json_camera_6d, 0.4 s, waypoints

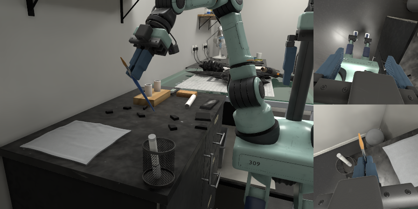R -57 -79 593, -42 89 -19, -80 -26 55, 7. L 310 -46 454, 0 96 29, -92 -12 38, 94. Camera 355, 1 -96 -29
{"right": {"position": [-0.057, -0.079, 0.593], "rotation": [-0.437, -0.385, -0.813, -0.796, -0.256, 0.549], "gripper": 0.007}, "left": {"position": [0.310, -0.046, 0.454], "rotation": [-0.395, 0.262, -0.880, -0.919, -0.118, 0.377], "gripper": 0.094}}

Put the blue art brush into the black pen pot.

{"right": {"position": [-0.051, -0.085, 0.489], "rotation": [-0.350, -0.743, -0.571, -0.682, -0.216, 0.699], "gripper": 0.000}, "left": {"position": [0.310, -0.046, 0.453], "rotation": [-0.395, 0.262, -0.880, -0.919, -0.118, 0.377], "gripper": 0.094}}
